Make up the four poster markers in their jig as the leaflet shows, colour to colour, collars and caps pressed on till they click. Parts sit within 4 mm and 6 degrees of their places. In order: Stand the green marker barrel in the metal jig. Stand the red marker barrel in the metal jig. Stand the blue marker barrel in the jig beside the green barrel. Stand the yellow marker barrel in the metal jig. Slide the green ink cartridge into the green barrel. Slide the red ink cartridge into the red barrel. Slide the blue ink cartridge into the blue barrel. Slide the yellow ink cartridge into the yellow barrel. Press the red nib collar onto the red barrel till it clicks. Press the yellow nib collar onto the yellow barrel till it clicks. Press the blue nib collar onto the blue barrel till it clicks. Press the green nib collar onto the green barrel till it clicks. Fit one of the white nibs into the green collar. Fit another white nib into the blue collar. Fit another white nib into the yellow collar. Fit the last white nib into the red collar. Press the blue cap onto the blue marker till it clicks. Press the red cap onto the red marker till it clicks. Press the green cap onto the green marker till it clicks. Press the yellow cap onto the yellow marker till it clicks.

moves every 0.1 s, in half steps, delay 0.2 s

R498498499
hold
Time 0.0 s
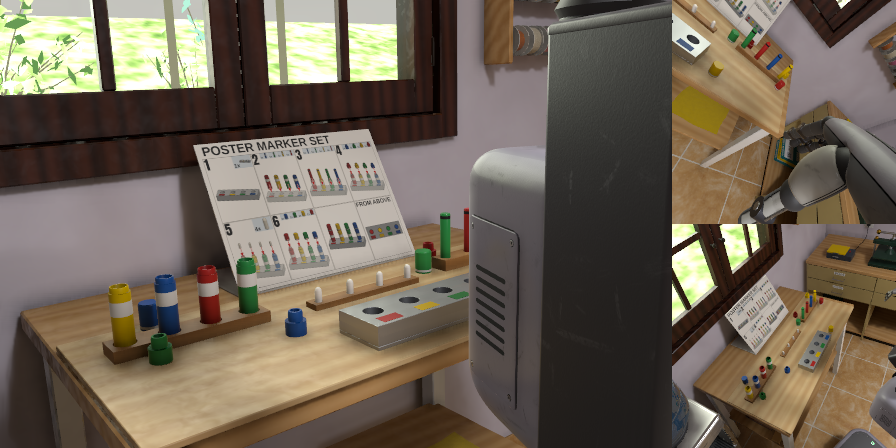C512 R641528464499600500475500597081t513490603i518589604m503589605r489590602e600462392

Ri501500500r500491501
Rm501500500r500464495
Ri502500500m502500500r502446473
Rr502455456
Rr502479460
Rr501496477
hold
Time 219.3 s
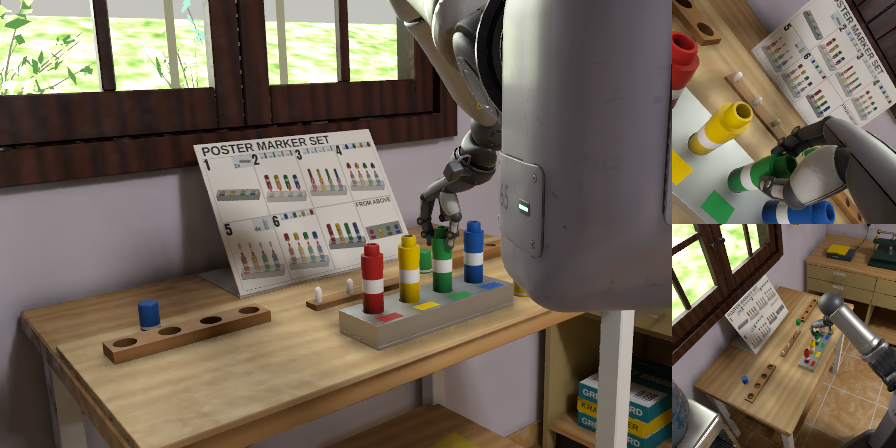C512 R538558490500600501441499580023t513521604i519555605m505557604r491536547e518459439

R499502497
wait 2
Rt501522493i499489497m500488495
Rt500509498i500496499m500495498
Rt500499500i500501500m500501500
Rt500498500i500502500m500502500
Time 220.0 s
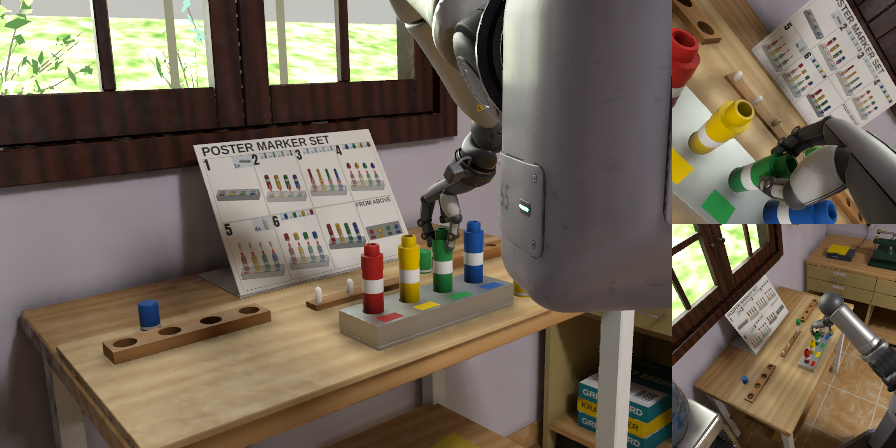C512 R538558490500600501441499580023t512521604i519555605m505557604r491536547e519459439

Rt500497500i499503500m500503500
Rt500497500i500504500m500504500
Rt500490500i500511500m500511500r500499503
Ri500511500m500509501r500498505
Ri500508500r500498506
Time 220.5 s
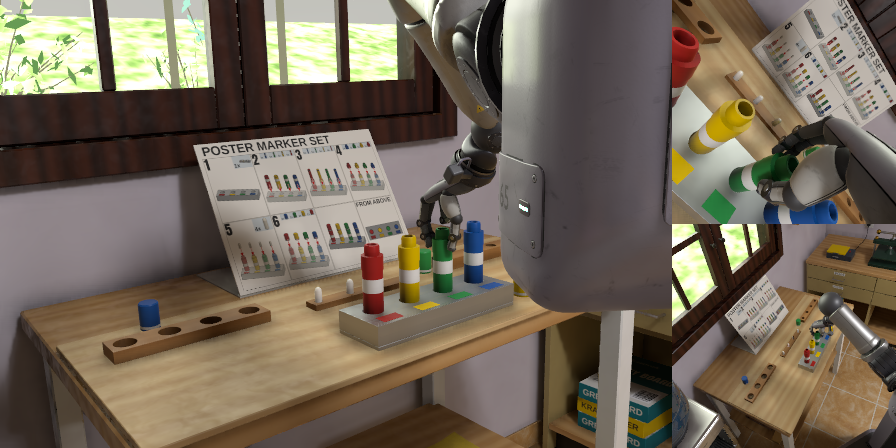C512 R538559490500600501441499580029t512518604i519558605m505560604r491536547e519459439

Rm501501500r500499505
hold
Rr500500502
hold
hold
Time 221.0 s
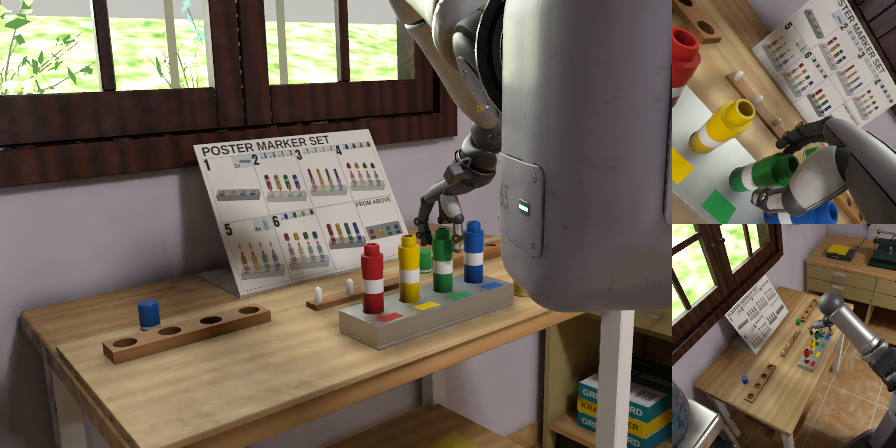C512 R538559490500600501441499580048t512508604i520569605m506569605r491534555e519459439

R501484498t500501500
R501470498
R499450497
R493438501500502500500t500505500i500496500m500496500
R480446521500506500500t500505500i500495500
R468462544499508502500t500505500m500495500
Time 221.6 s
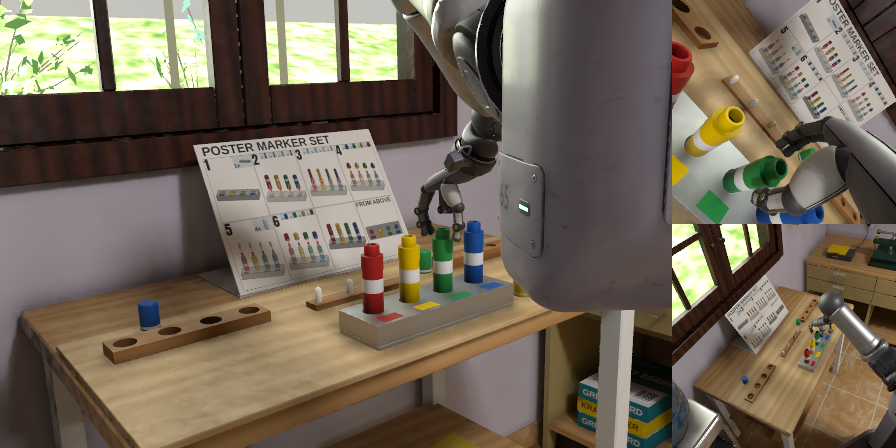C512 R538553490500600501441499580047t512509604i520569605m506569605r491534555e517457437

R461482557497508501500t500504500i500495500m500496500
R462492555497508501500t500504500i500496500m500495500
R468498544500506500500t500501500i500499500m500499500
R475498534500506500500t501507499i500497499m500497499
R485498519t500502500i500499500m500499500
